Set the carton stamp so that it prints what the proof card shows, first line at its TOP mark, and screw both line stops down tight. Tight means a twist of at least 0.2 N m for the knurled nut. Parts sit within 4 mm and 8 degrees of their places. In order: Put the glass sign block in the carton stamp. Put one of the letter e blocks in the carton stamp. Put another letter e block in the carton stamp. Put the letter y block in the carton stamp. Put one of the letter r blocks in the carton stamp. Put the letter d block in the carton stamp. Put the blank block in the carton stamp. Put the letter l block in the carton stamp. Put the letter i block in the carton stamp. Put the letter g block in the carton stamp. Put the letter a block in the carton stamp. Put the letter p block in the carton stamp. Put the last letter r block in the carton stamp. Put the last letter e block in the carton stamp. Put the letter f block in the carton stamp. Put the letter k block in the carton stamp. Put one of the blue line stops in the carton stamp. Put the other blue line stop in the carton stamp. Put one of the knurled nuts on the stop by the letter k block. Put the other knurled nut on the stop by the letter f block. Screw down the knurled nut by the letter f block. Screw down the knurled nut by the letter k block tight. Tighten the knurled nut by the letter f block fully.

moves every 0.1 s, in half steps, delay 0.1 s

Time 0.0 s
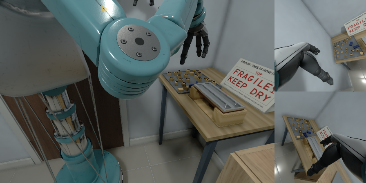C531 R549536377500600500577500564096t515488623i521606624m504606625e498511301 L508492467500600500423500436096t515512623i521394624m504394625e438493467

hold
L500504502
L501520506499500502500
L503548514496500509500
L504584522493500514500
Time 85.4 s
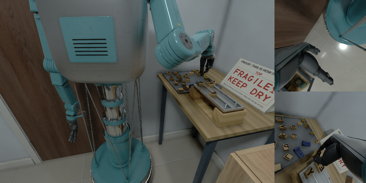C531 R590575430499600500582501558013t516527624i515564625m507544563e528523359 L391674401497557418525421444096t515512623i521394624m504394625e397555420

R485500448498536500500t500513497m499501500e453480487
R483500449500536500500e456480489 Le498500492
R484500453500534500500e460480490
R487502458498530500500e469482491 Le499500494
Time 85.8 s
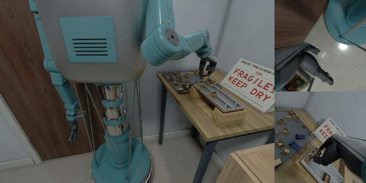C531 R586575419499600500594501534013t515527624i515564625m506545562e517520356 L391674402497557418525421444096t515512623i521394624m504394625e397555420

R492506469498522500500e482486494
R494514483498514500500e491494498
R495520495500508500500
R497522503e505504503
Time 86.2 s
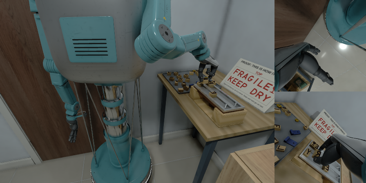C531 R584577414499600499598501520013t515526624i515564625m506545562e513517355 L391674402497557418525421444096t515512623i521394624m504394625e397555420

R498522507
R500520506e514500498
R499516504
hold
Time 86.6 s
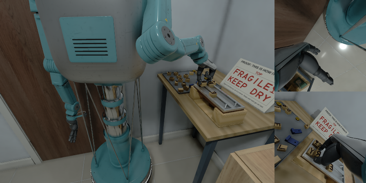C531 R584582415499600500598501519013t515526624i515564625m506545562e514518356 L391674402497557418525421444096t515512623i521394624m504394625e397555420

hold
hold
R500500502e509494496
R500502502
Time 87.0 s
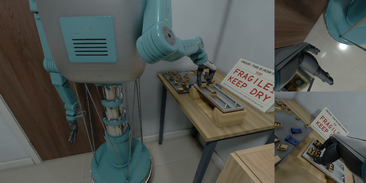C531 R584582415499600500598501519013t515526624i515564625m506545562e514518356 L391674402497557418525421444096t515512623i521394624m504394625e397555420

R500506502t502514497e517492494
R500508500
R500508500e515492494
R500508500 Le501498504
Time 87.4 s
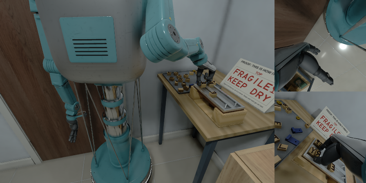C531 R584583415499600500598501519013t516527624i515564625m506545562e517517354 L391674402497557418525421444096t515512623i521394624m504394625e397555419

R500508500e517492496
R500506502 Le501500504
hold
R501500504
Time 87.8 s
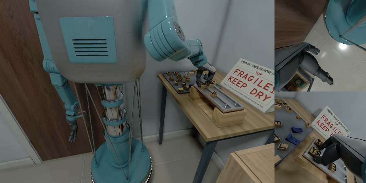C531 R584585415499600500598501519013t516527624i515564625m506545562e520515353 L391674402497557418525421444096t515512623i521394624m504394625e397555419

R499500502
hold
hold
hold
Rt501507498i501493498
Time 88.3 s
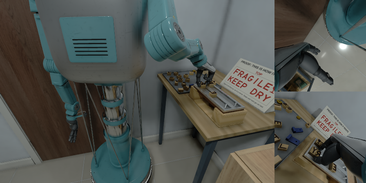C531 R584585416499600500598501519014t515526624i515565625m506545562e519515354 L391674402497557418525421444096t515512623i521394624m504394625e397555420

Rt501500500i500499500
Rt500499500i500501500
Rt500498500i500502500
Rt500498500i500502500
Rt500497500i500502500
Rt500497500i500503500
Rt500498500i500503500m500499505
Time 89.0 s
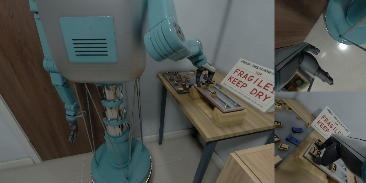C531 R584585416499600500598501519018t515524624i515567626m506545563e519515354 L391674402497557418525421444096t515512623i521394624m504394625e397555420

Rm500498507
Rt500501500m500499508
Rm500500506
Rm500499503
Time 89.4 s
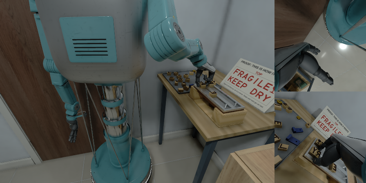C531 R584585416499600500598501519020t515522624i515570626m506543569e519515354 L391674402497557418525421444096t515512623i521394624m504394625e397555420

Rm500500502
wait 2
R500492500i500501500
R500482500
R500474500m500500501
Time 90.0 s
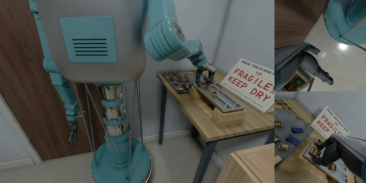C531 R584584416499600500598501519019t515523624i515571626m506543572e519515354 L391674402497557418525421444096t515512623i521394624m504394625e397555420

R500468502
R499466504500496500500i500499500m500500502
R496468507500490502500e499488494
R495480505
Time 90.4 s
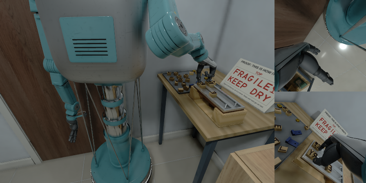C531 R584578416499600500598501520019t515523624i515572626m506543573e521512352 L391674402497557418525421444096t515512623i521394624m504394625e397555420

R498494500500498500500
R500500500
hold
R499500502500498500500t500498500i500502500
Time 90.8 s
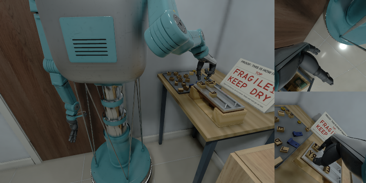C531 R583575417498600500597502523019t515523624i515571626m506543574e520511352 L391674402497557418525421444096t515512623i521394624m504394625e397555420

R493500514500484500500t500495500i500505500e500500500
R487500528500470500500e502500501
R485500537502464500500i500503500e508500500 Le500500500
R485500539502464500500e514500498
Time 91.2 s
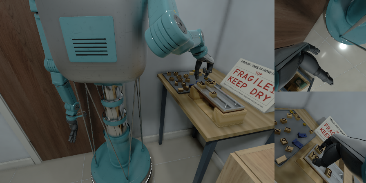C531 R581575421499600500593502537025t515519624i515575626m506543574e520511352 L391674402497557418525421444096t515512623i521394624m504394625e398555421

R482500536500464500500e518500499
R482498536500462500500e520498499
R482500536502462500500e523498500
R482502536502464501500e527498499
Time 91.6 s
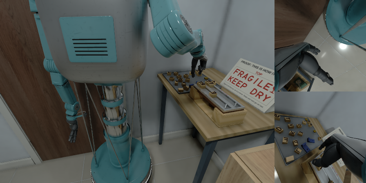C531 R578575429499600499579501561026t515518624i515576626m506543574e524512352 L391674402497557418525421444096t515512623i521394624m504394625e397555421

R482502534500464502500e531498500
R482502534500462500500e536498503 Le500500498
R484508535500462500500
R486512535502464500500e553496505
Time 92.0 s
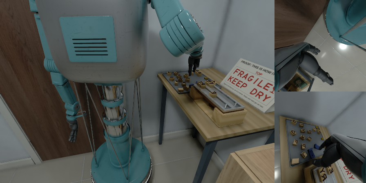C531 R574576436499600499559501580026t515518624i515576626m506543574e530511352 L391674402497557418525421444096t515512623i521394624m504394625e397555421

R484514535502464501500e552498509 Le500500500
R482514536500464502500e547504515
R484516535500464500500e544510518 Le501498506
R484516535500464500500e542516520
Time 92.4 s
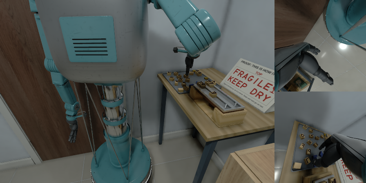C531 R570579444499600500536501593026t515518624i515576626m506543574e541511354 L391674402497557418525421444096t515512623i521394624m504394625e398555422

R484516533500462500500e541518523
R484516535500462500500e539518525
R483518537502464500500e539520529 Le500500502
R480518536502464500500e537522530
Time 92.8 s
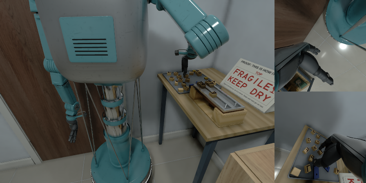C531 R567582451499600500509501600026t515518624i515576626m506543574e549515359 L391674402497557418525421444096t515512623i521394624m504394625e397555421

R482516536500464500500e536524534 Le499500494
R482514536500462500500
R485516537500462502500
R485518537500464502500
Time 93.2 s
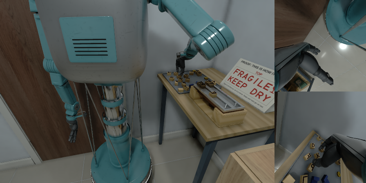C531 R563586459500600500481500598026t515518624i515576626m506543574e558519366 L391674401497557418525421444096t515512623i521394624m504394625e397555420

R483518537500464500500e552506551
R482518536500464500500
R482516536500464500500
R484516535500464500500
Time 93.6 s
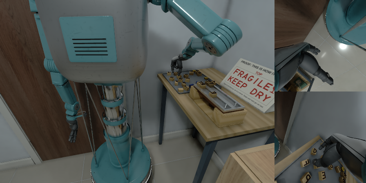C531 R559590467500600500456500590026t515518624i515576626m506543574e570520377 L391674402497557418525421444096t515512623i521394624m504394625e398555421

R485518531500466500500
R488520526500472500500
R492524517500482500500
R496524509500490502500
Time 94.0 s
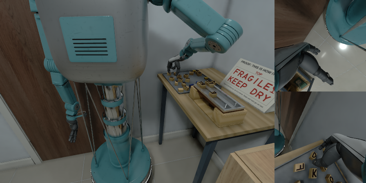C531 R557594473500600499437500577026t515518624i515576626m506543574e578521389 L391674402497557418525421444096t515512623i521394624m504394625e398555421

R499516504
hold
hold
hold
R500506498
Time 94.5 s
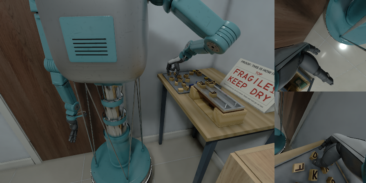C531 R556597474499600500434500576026t515518624i515576626m506543574e578522391 L391674402497557418525421444096t515512623i521394624m504394625e398555421

R498514500
R498520500
R500520500
R502516500
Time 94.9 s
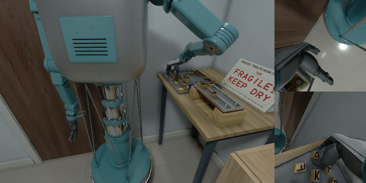C531 R556600473499600499435500576026t515518624i515576626m506543574e578524392 L391674402497557418525421444096t515512623i521394624m504394625e398555421

R500514500
R500510500
R500506500
hold
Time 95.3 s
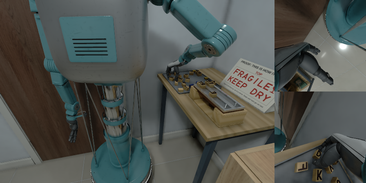C531 R556603473499600500435500576026t515518624i515576626m506543574e577525393 L391674402497557418525421444096t515512623i521394624m504394625e398555421

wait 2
Rt500506500i500494500
hold
Rt500506500i500494500
Rt500505500i500494500
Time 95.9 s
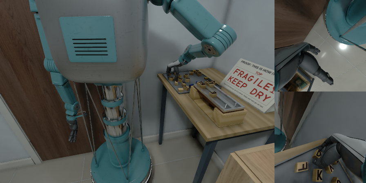C531 R556603474499600500435500576021t515522625i515572626m506543574e577525393 L391674402497557418525421444096t515512623i521394624m504394625e398555421

Rt500504500i500494500
Rt500504500i500494500
Rt500502500
Rt500505499i500494499m500500499
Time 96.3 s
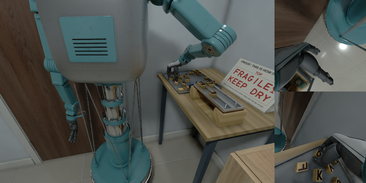C531 R556603474499600500435500576014t515526625i515566626m506543574e577525393 L391674402497557418525421444096t515512623i521394624m504394625e398555421

Rt501510498i501490497m500500497
Rt501514496i502486495
Rm500500497
Rt501516496i502486496m500500497
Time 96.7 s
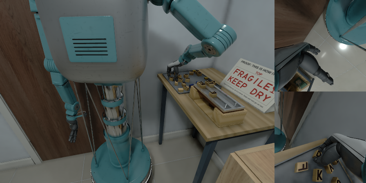C531 R556603473499600500435500576012t515527625i515564625m506543572e577525393 L391674402497557418525421444096t515512623i521394624m504394625e398555421

Rt501515496m500500497
Rm500500497
hold
R500488500m500500497
R502468500
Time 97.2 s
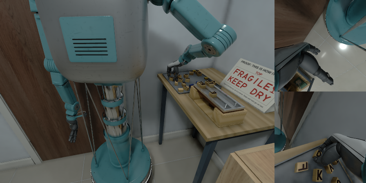C531 R556603473499600500435500576012t515527624i515565626m506544568e577525393 L391674402497557418525421444096t515512623i521394624m504394625e398555421

R507450488500494498500
R515438469500486500500m500500497
R522440449500476500500
R528452433500466500500e508448461
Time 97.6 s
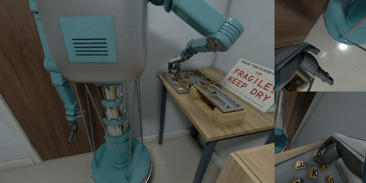C531 R558593471500600500431500573012t515527624i515565626m506544565e580518389 L391674402497557418525421444096t515512623i521394624m504394625e398555421

R532462426500462500500m500501499e488472454
R536466423500462500500e467498451
R535466421498462500500e457514453 Le500500498
R535468419498462500500e455520462
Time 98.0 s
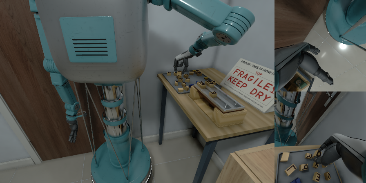C531 R564584456500600501415500553012t515527624i515565626m506544563e578512380 L391674401497557418525421444096t515512623i521394624m504394625e397555421

R535470419498462500500e457524470 Le499500494
R535472419498462500500e461524477
R535480419498462500500e473512482
R536490416498462500500
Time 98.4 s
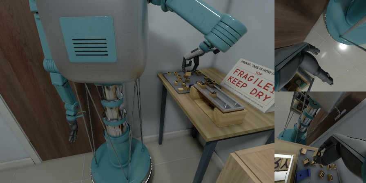C531 R572577439500600500404500527012t515527624i515565626m506545563e569516372 L391674401497557418525421444096t515512623i521394624m504394625e397555420

R536496414498462500500
R535498412498462499500
R532500417498464499500
R531500428498468500500
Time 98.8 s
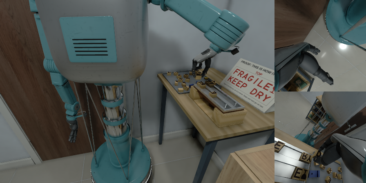C531 R579575421500600500400500500012t515527624i515565626m506545563e567511368 L391674402497557418525421444096t515512623i521394624m504394625e397555420

R524504448498474500500
R515512471498484500500
R505520488498492500500
R502524500500496498500
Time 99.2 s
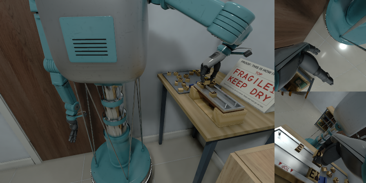C531 R584576409499600499402499482012t515527624i515565626m506545563e568507366 L391674402497557418525421444096t515512623i521394624m504394625e397555420

R499522504
R499520504
R499514504
hold
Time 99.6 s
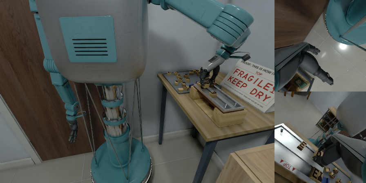C531 R585581410500600499402500480012t515527624i515565626m506545563e568509367 L391674402497557418525421444096t515512623i521394624m504394625e397555420

hold
R500500500
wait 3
R500504500
R498508500
R498510500
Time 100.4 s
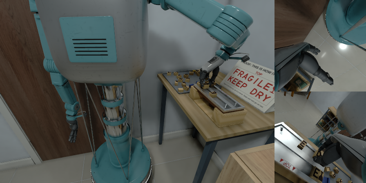C531 R585582410500600499402500480012t515527624i515565626m506545563e568510368 L391674402497557418525421444096t515512623i521394624m504394625e397555420

R500510500
R500510500
R500508502
hold
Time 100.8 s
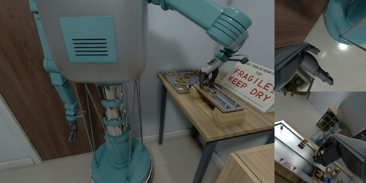C531 R584584410500600499402500480012t515527624i515565626m506545563e568511368 L391674402497557418525421444096t515512623i521394624m504394625e397555420

R501500504
R499500504
hold
hold
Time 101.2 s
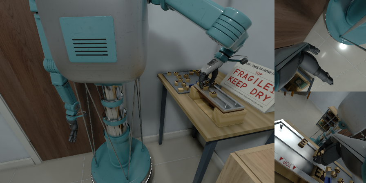C531 R584585411500600499402500480012t515527624i515565626m506545563e569511369 L391674402497557418525421444096t515512623i521394624m504394625e397555420

Rt500511497i502489497
Rt500504499i501496499
Rt500499500i500501500
R500500500t500499500
Rt500498500i500502500
Rt500498500i500502500
Rt500495500i500506500m500500502
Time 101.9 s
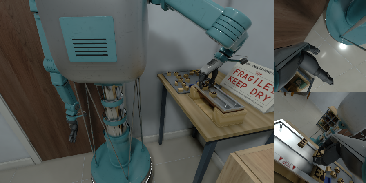C531 R584585411500600499402500480016t515525624i515567626m506545563e568511369 L391674402497557418525421444096t515512623i521394624m504394625e397555420

Rt500496500i500504500m500499506
Rt500498500m500498507
Rm500499507
Rm500500505
